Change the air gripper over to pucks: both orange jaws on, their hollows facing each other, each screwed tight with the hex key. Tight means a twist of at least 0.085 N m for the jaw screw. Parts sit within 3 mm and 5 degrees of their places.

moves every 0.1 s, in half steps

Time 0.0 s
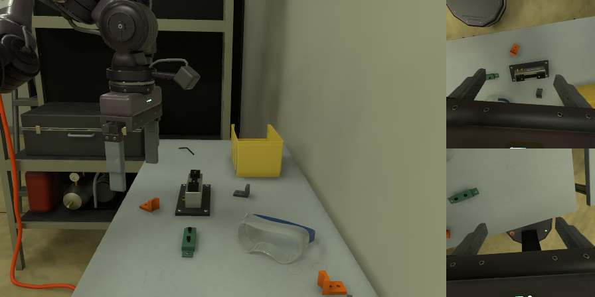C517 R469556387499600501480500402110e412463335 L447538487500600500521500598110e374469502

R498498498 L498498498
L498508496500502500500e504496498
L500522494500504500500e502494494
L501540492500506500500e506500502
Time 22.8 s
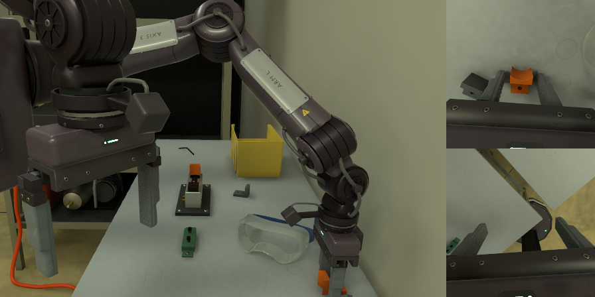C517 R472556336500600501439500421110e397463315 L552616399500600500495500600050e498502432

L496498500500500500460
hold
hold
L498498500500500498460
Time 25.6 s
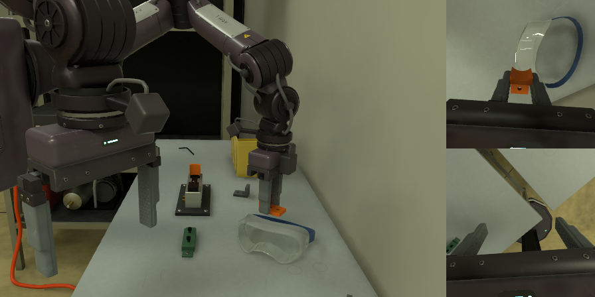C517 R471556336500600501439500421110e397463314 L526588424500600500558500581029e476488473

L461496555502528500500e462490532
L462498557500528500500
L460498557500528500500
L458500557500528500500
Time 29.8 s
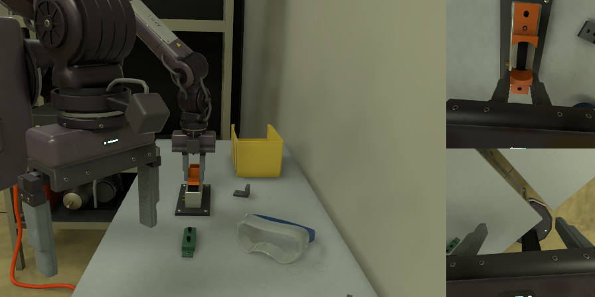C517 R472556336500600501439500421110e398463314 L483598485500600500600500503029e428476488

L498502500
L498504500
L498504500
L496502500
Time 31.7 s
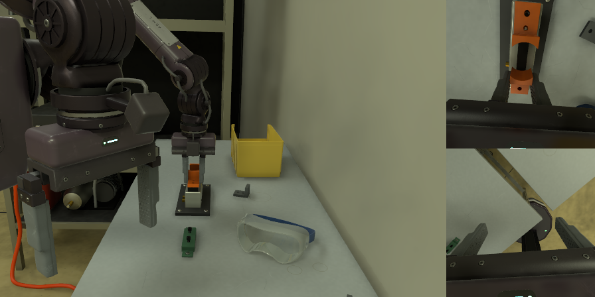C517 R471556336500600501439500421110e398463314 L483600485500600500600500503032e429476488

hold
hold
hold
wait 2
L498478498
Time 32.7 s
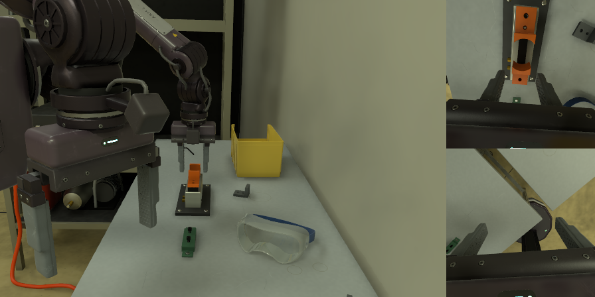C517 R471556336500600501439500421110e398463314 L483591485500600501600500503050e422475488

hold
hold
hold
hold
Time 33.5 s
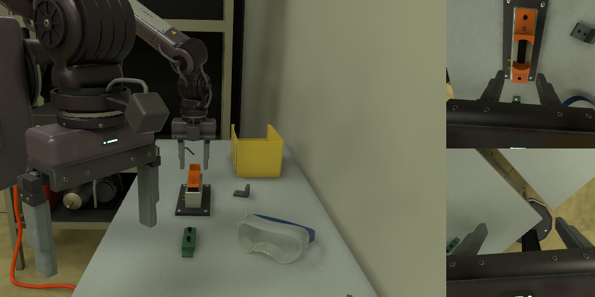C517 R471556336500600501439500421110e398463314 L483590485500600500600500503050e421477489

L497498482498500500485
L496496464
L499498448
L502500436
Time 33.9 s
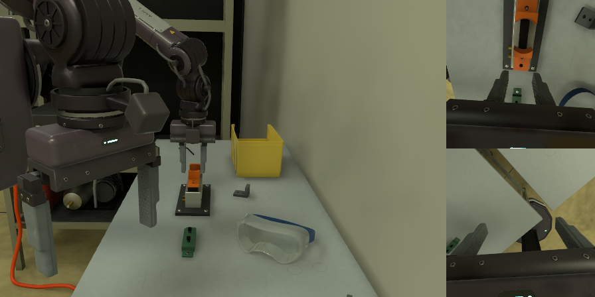C517 R471556336500600501439500421110e398463314 L483590478500600500600500503038e422477489

L500502432e515532523
L498504432e518542527
L498512434
L498522436
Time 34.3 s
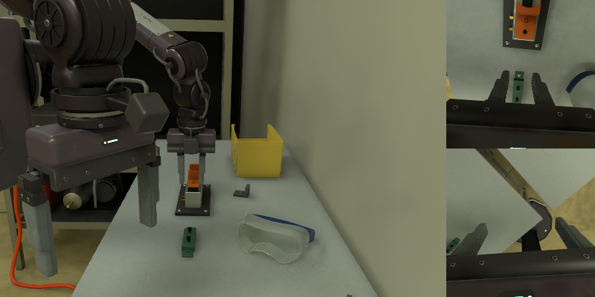C517 R471556336500600501439500421110e398464315 L483592462500600500600500503035e426483493

L498526436
L498526438
L497520450
L496512462
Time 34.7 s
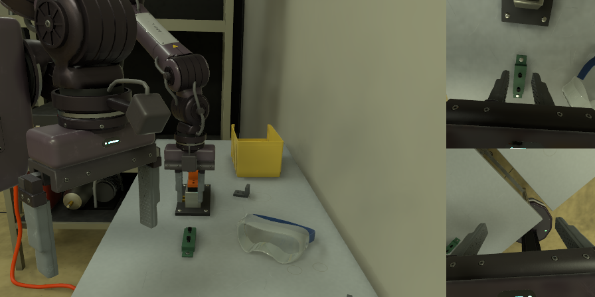C517 R472556336500600501439500421110e398464315 L483597449499600500600501503035e438489495

L495506478
hold
hold
hold
L498506496500500500486
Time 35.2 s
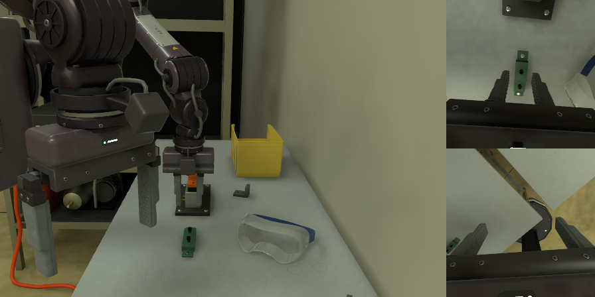C517 R471555336500600501439500421110e398463314 L483598448500600500600500503035e441490495

L497514492
L499520490
L499524488
L499530486
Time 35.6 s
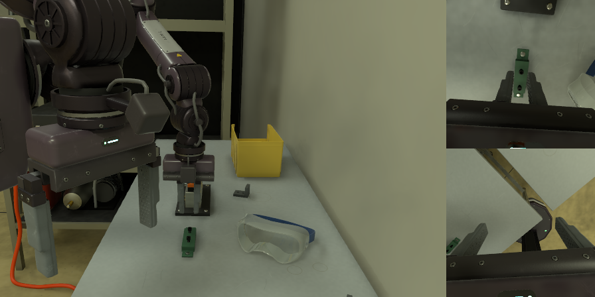C517 R472556336500600501439500421110e398464315 L483603446499600500600501503021e446492495

L499532486
L497532490
L496530496
L496526498
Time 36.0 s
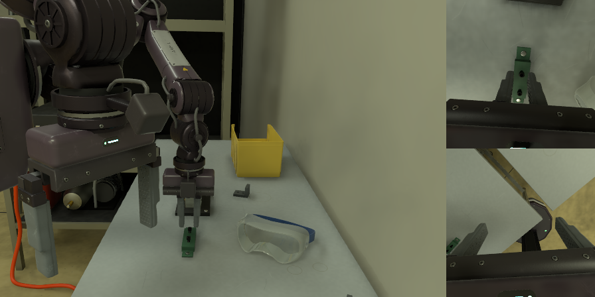C517 R472556336500600501439500421110e398463314 L484610444499600500600501503021e452496494

L496520498
L498508498
hold
hold
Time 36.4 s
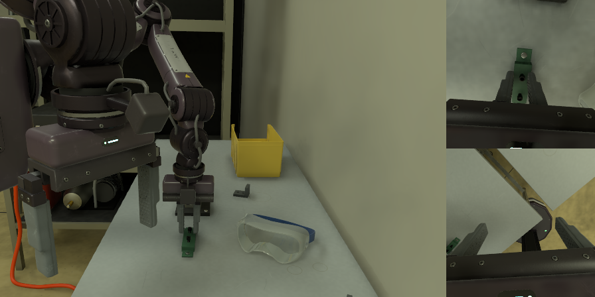C517 R472556336500600501439500421110e398463314 L483613443499600500600501503021e454498494

L500496500500500498500
L502496500
hold
hold
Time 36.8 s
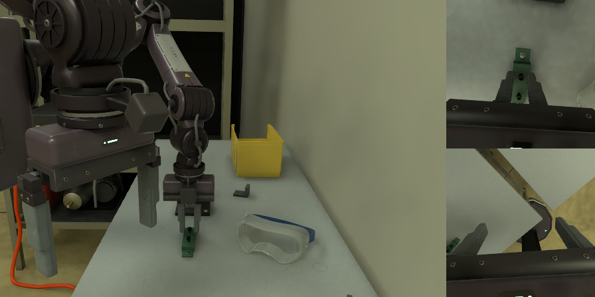C517 R472556336500600501439500421110e398463314 L484613443500600500600500503021e453497494

L498498498
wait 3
L498498500500500500478
hold
hold
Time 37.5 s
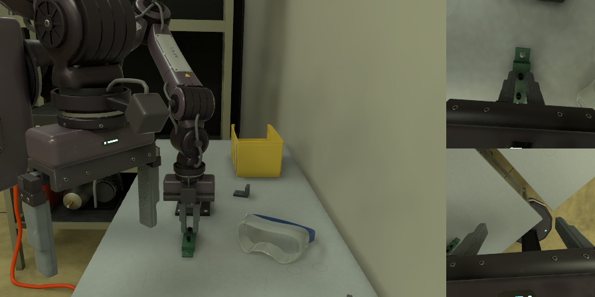C517 R472556336500600501439500421110e398463314 L484613443500600500600500503010e454497494

hold
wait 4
L496496500
L496492500
L498488500
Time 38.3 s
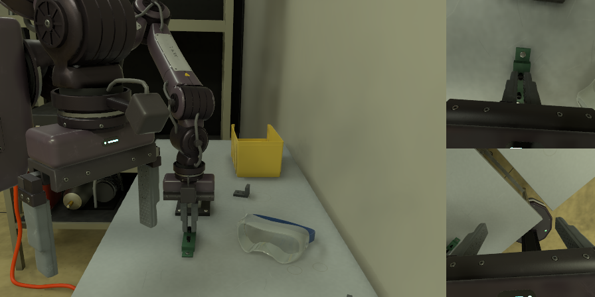C517 R472556336500600501439500421110e398463314 L484612443500600500600500503009e453497494

L498488500
L498488500
L498488500
L498488500
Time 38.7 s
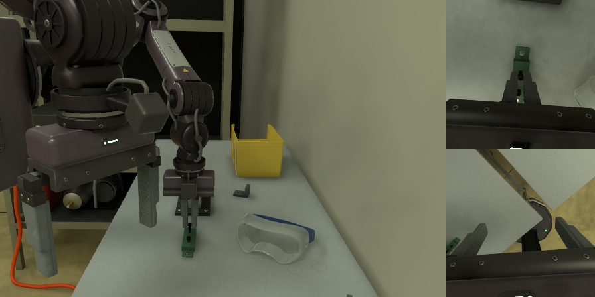C517 R472556336500600501439500421110e398463314 L484610443500600500600500503009e452496494

L498488498
L498486498
L498486500
L498488500
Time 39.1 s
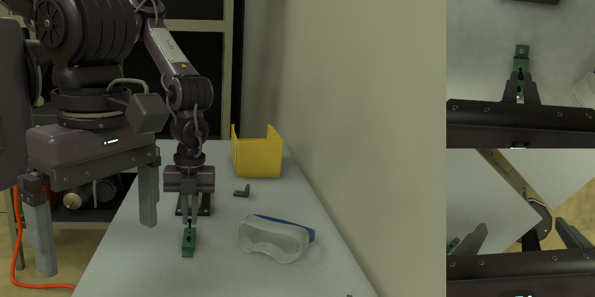C517 R472556336500600501439500421110e398463314 L484607443500600500600500503009e450495494

L498488500e496506504
L498488500
L498492498
hold
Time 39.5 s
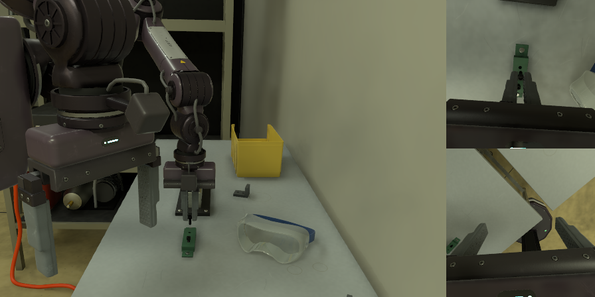C517 R471556336500600501439500421110e398463314 L484605443500600500600500503009e449495495

hold
hold
hold
L497484510
L495468520
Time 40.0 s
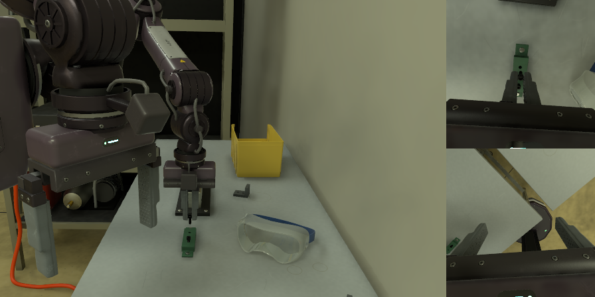C517 R472556336500600501439500421110e398463314 L484604444500600500600500503009e448494495

L494454528
L494444534
L495446542
L497454552
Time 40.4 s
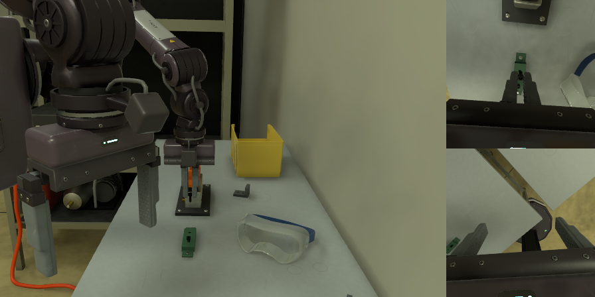C517 R471556336500600501439500421110e398463314 L483593452500600500600500503009e434487495

L500464560
L500472564e452498501
L498476566e456514507
L498480568
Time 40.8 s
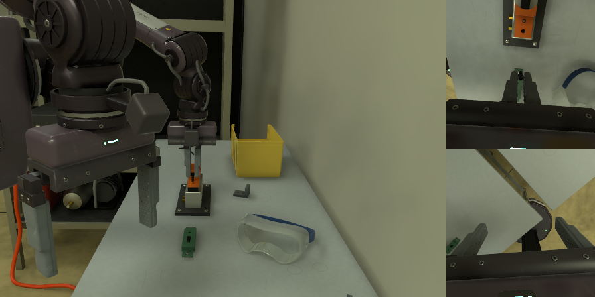C517 R472556336500600501439500421110e398463314 L484586466500600499600500503009e422486495

L495490572
L493496573
L494496570
L496496568e486510503
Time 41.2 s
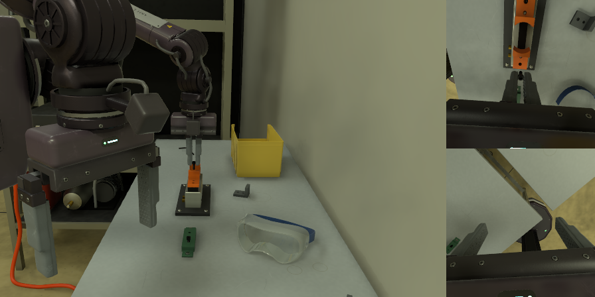C517 R471556336500600501439500421110e398463314 L483585482500600499600500503009e416484493

L494498568e487528513
L494500570e489530513
L494504570
L494510567
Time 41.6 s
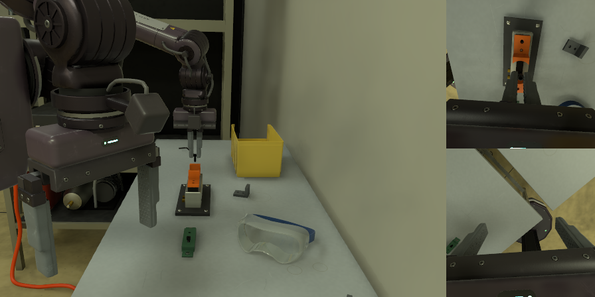C517 R471556336500600501439500421110e398464314 L483586497500600499600500503009e413488495

L495512554
L494510538
L493504520
L494500506
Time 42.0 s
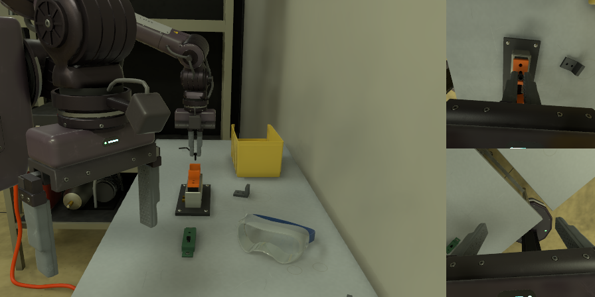C517 R472556336500600501439500421110e398463314 L482588506500600499600500503009e414488495

hold
hold
hold
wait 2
L500498500
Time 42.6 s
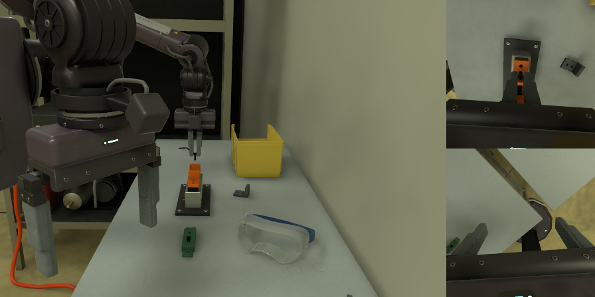C517 R472556336500600501439500421110e398463314 L482588507500600500600500503009e414488495

hold
hold
L498500498
hold
hold
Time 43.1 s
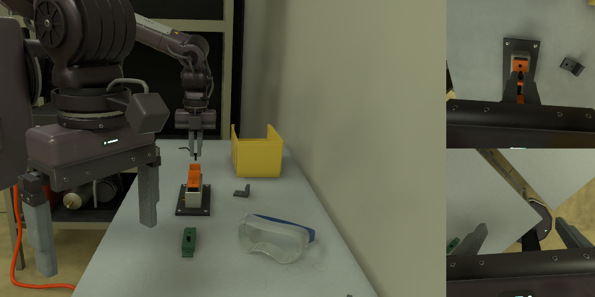C517 R472556336500600501439500421110e398463314 L482588506500600500600500503009e414488495

L496502500
L496506500
L496510498
L496514498
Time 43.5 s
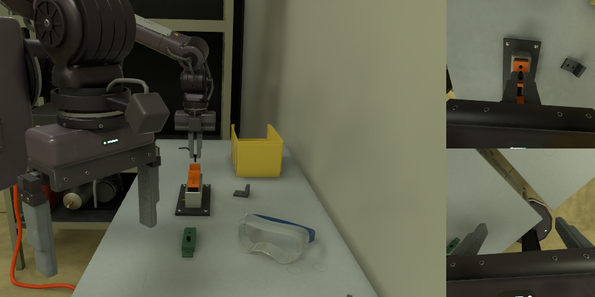C517 R471556336500600501439500421110e398463314 L482590506500600500600500503009e415489495

L496516498
L496516500
L496512500
L496508502
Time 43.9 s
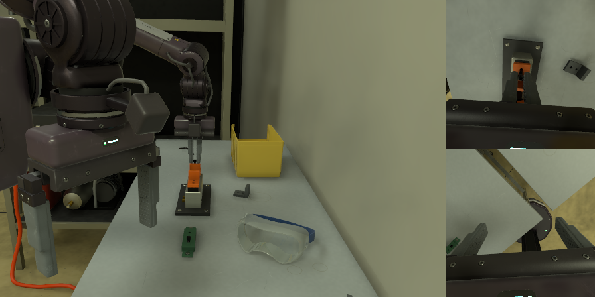C517 R472556336500600501439500421110e398463314 L482593506500600500600500503009e415490496

hold
hold
hold
L500498500e504508504
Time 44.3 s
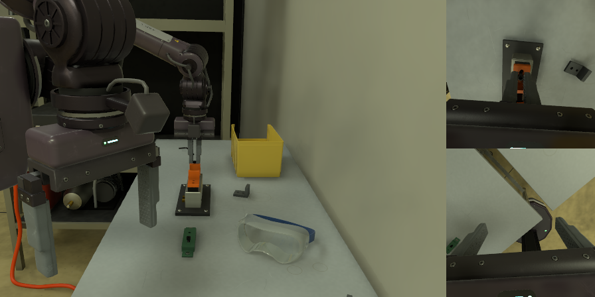C517 R471556336500600501439500421110e398463314 L482594507500600500600500503009e415491496

L500498502
L500498502
hold
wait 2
L498500498
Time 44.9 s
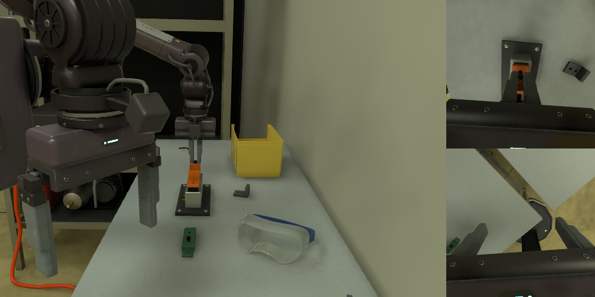C517 R472556336500600501439500421110e398463314 L482594507500600500600500503009e415491496

hold
L498500498
L496500498
L496502500
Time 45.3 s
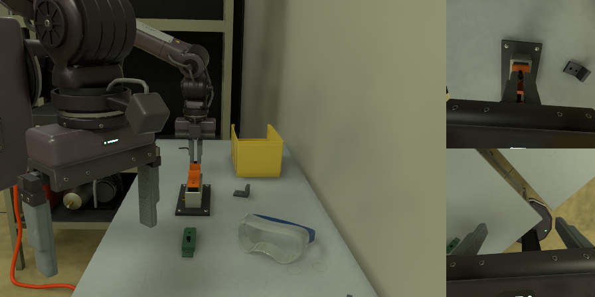C517 R472556336500600501439500421110e398463314 L482594507500600500600500503009e416492496

L496502500
hold
L498502498
hold
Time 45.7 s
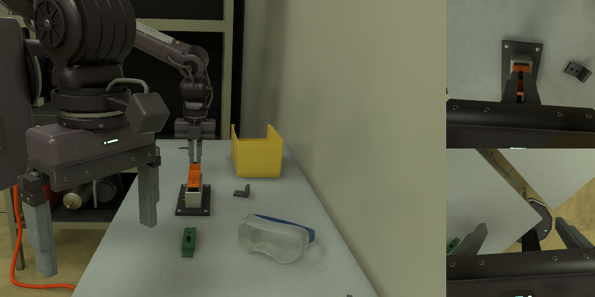C517 R471556336500600501439500421110e398463314 L482595507500600500600500503009e416492497

L498502500
L498502500
L498502500
L498502500
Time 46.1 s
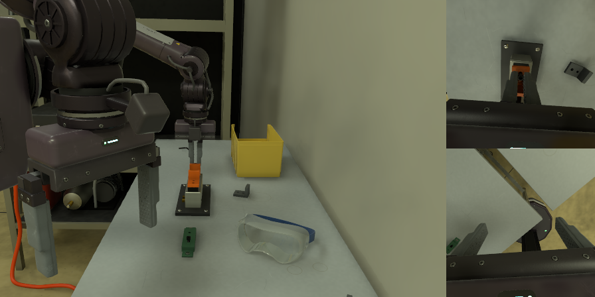C517 R472556336500600501439500421110e398464314 L482596507500600500600500503009e416492497

L498502500
L498502500
L496502500
L496502500
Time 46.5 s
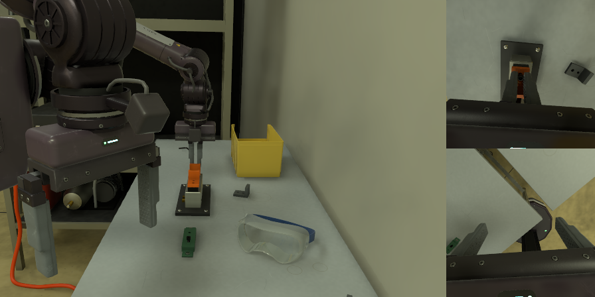C517 R471556336500600501439500421110e398464314 L482597507500600500600500503009e416492497

hold
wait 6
L498498500500500500514
L498498500500500500508
hold
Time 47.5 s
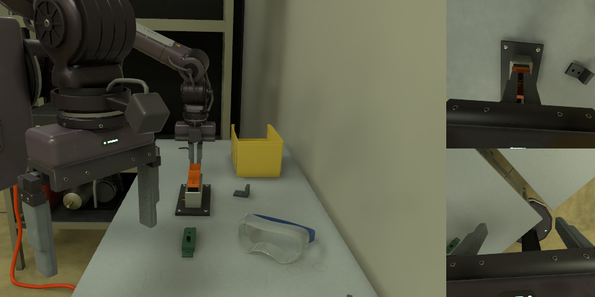C517 R471556336500600501439500421110e398464314 L482597507500600499600500503011e416493497

hold
hold
L496498498
hold
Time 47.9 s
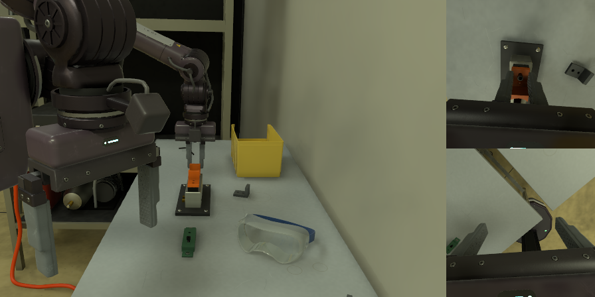C517 R472556336500600501439500421110e398464314 L482597507500600499600500503023e416492497

hold
hold
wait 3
L498498502
hold
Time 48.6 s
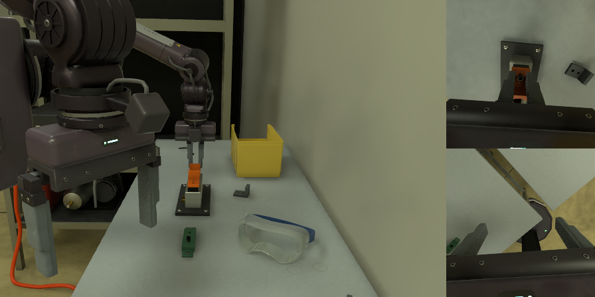C517 R472556336500600501439500421110e398464314 L482597507500600500600500503017e417492497

hold
hold
L496498498500500500497
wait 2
L498500500502500500497
